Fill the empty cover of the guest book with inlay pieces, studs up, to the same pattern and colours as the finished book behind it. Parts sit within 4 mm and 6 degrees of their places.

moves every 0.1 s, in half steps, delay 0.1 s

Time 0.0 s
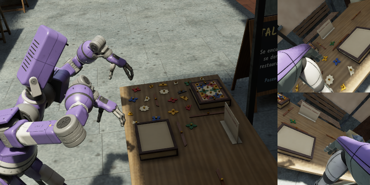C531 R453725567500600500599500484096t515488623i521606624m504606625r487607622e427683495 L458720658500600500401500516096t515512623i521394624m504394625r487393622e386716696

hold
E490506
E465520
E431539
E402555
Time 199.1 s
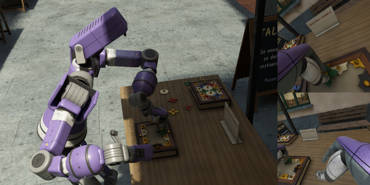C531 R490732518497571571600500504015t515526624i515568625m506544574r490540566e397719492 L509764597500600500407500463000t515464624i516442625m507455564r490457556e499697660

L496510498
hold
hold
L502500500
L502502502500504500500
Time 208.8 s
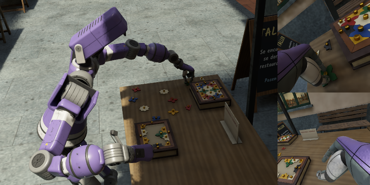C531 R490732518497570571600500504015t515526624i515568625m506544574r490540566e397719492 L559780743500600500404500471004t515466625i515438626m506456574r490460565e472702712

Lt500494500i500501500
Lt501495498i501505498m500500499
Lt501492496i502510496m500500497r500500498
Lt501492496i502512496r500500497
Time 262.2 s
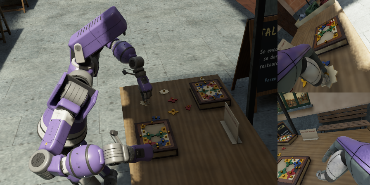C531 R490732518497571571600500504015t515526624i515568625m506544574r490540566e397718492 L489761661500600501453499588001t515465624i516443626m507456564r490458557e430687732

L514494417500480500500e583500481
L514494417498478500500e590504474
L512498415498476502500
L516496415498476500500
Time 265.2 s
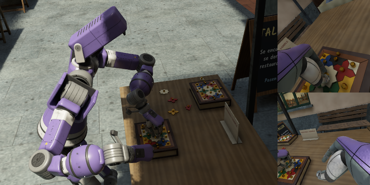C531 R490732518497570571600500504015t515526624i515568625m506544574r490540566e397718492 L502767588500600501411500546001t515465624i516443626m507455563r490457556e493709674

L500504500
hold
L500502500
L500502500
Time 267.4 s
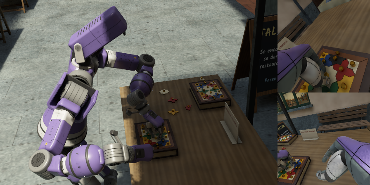C531 R490732518497570571600500504015t515526624i515568625m506544574r490540566e397718492 L502768588500600501411500546008t515470625i515438625m507456568r490460563e493710674

L500498500m500500502
L500494500m500500502r500500501
L500492500
L500488500m500500502
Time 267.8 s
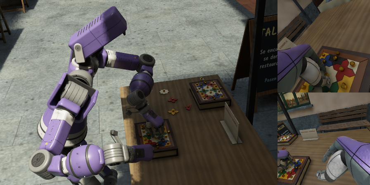C531 R490732518497570571600500504015t515526624i515568625m506544574r490540566e397718492 L502768588500600501411500546008t515469625i515437625m506456572r490460565e493710674

L500484500
L500482500
L500484500
L500488500
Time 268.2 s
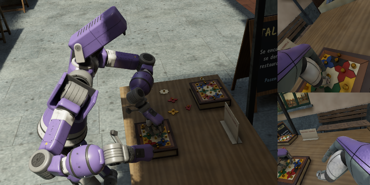C531 R490732518497570571600500504015t515526624i515568625m506544574r490540566e397718492 L502765588500600501411500546008t515469625i515437625m506456574r490460566e494709674

L500494500
hold
hold
L500486504e504486504
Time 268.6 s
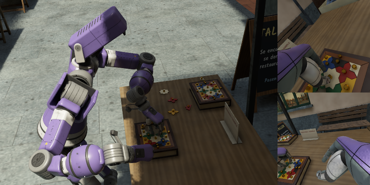C531 R490732518497570571600500504015t515526624i515568625m506544574r490540566e397718492 L502763588500600501411500546008t515469625i515437625m506456574r490460566e494708674

L501470510500498500500e503476510
L506460524500490500500e501476518
L512458537498480500500e498478526
L515466543500476500500
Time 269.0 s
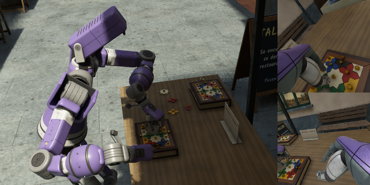C531 R490732518497570571600500504015t515526624i515568625m506544574r490540566e397718492 L503758590500600500410500544008t515469625i515437625m506456574r490460566e494704676

L514472537500476500500
L510480529500482500500
L509486521500486500500
L505492512
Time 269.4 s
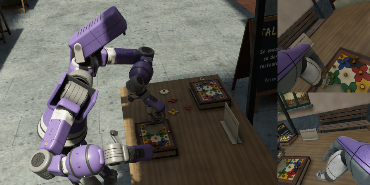C531 R490732518497570571600500504015t515526624i515568625m506544574r490540566e397718492 L505752598500600499404500529008t515469625i515437625m506456574r490460566e493701681

hold
hold
hold
B500501499
B501505496
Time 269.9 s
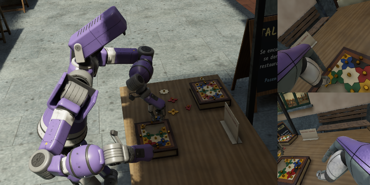C531 R490732518497570571600500504015t515526624i515568625m506544574r490540566e397718492 L506751600500600500403500526008t515469625i515437625m506456574r490460566e493701682

B501510493
B502516489
B502521485
B503526481
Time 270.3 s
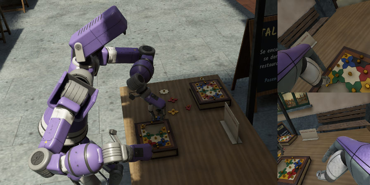C531 R489732520498570571600500502015t515526624i515568625m506544574r490540566e395718496 L506751601500600500404500527008t515469625i515437625m506456574r490460566e495701684

B504530478
B504532476
B505535474
B505536474
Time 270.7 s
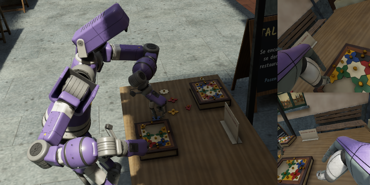C531 R485732528503570571600500496015t515526624i515568625m506544574r490540566e390718509 L508751608500600500406500533008t515469625i515437625m506456574r490460566e502701690

B505537473
B504537473
B504536473
B504533475
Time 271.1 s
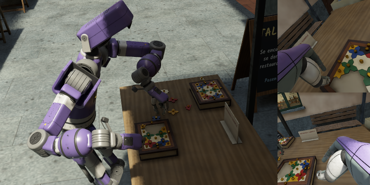C531 R482732537509570570599500488015t515526624i515568625m506544574r490540566e385718526 L510751615500600500409500541008t515469625i515437625m506456574r490460566e511701698

B504531477
B504528480
B503524483
B503519486
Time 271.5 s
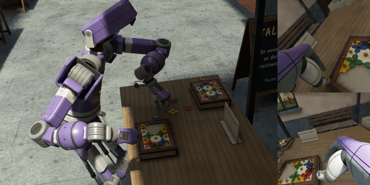C531 R479732546513570570598500481015t515526624i515568625m506544574r490540566e382718542 L513751622500600500412500547008t515469625i515437625m506456574r490460566e519701704

B502514489
B501509493
hold
hold
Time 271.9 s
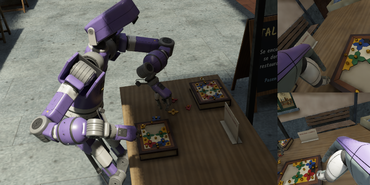C531 R478732550516571569598500478015t515526624i515568625m506544574r490540566e380718549 L514751625500600500413500550008t515469625i515437625m506456574r490460566e523701707

hold
hold
hold
L501502504
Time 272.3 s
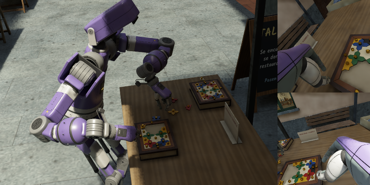C531 R478732550516570569598500478015t515526624i515568625m506544574r490540566e380718549 L514751624500600500413500550008t515469625i515437625m506456574r490460566e523701707

L506512511500494500500t500504500i500497500
L513522524500490500500
L523524544500484500500
L533522563500480500500
